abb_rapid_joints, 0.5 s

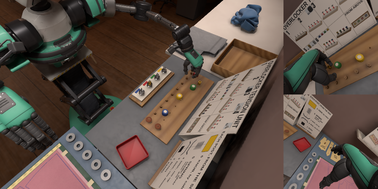R joints 89 75 -47 123 -100 94 -137, 451 -281 1122, 0 0 -100, 100 0 0, 96, tips 15 -12 123, 21 106 124, 4 106 125, -13 107 122, -28 104 102. L joints 57 60 -44 92 56 -65 26, 603 352 898, 0 0 -100, -100 -1 0, 14, tips 15 -26 124, 15 -67 126, 6 -44 74, -10 -40 65, -22 -39 59. Torso joints 228. Base. Camera 793 -237 1525, -39 43 -81, 76 65 -3
T_ROB_R: MoveAbsJ [88.6,75.2,-47.0,122.8,-100.5,93.5,-137.0], vmax, fine, tool0;
T_ROB_R: g_MoveTo 96.0;
T_ROB_R: Set_thumb [15.0,-12.0,123.1];
T_ROB_R: Set_index [21.1,105.7,124.2];
T_ROB_R: Set_middle [4.0,106.2,125.3];
T_ROB_R: Set_ring [-12.5,106.7,121.6];
T_ROB_R: Set_little [-28.1,104.4,102.2];
T_ROB_L: MoveAbsJ [56.8,60.2,-44.0,92.1,55.9,-65.0,25.5], vmax, fine, tool0;
T_ROB_L: g_MoveTo 14.0;
T_ROB_L: Set_thumb [14.8,-26.5,124.2];
T_ROB_L: Set_index [15.1,-67.3,125.7];
T_ROB_L: Set_middle [6.2,-43.7,73.8];
T_ROB_L: Set_ring [-10.3,-40.5,65.4];
T_ROB_L: Set_little [-21.7,-38.6,59.4];
Set_torso [228.0];
Set_base [0.0,0.0,0.0];

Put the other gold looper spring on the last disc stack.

T_ROB_R: MoveAbsJ [88.6,75.2,-47.0,122.8,-100.4,93.6,-137.0], vmax, fine, tool0;
T_ROB_R: Set_thumb [14.9,-11.9,123.1];
T_ROB_L: MoveAbsJ [62.6,52.7,-43.6,71.4,59.4,-61.4,9.2], vmax, fine, tool0;
T_ROB_L: g_MoveTo 13.8;
T_ROB_L: Set_thumb [14.6,-26.6,124.2];
T_ROB_L: Set_index [15.0,-67.0,125.6];
T_ROB_L: Set_middle [6.2,-44.1,73.3];
T_ROB_L: Set_ring [-10.3,-40.2,65.5];
T_ROB_L: Set_little [-21.4,-38.7,59.6];
Set_base [0.0,0.1,0.0];
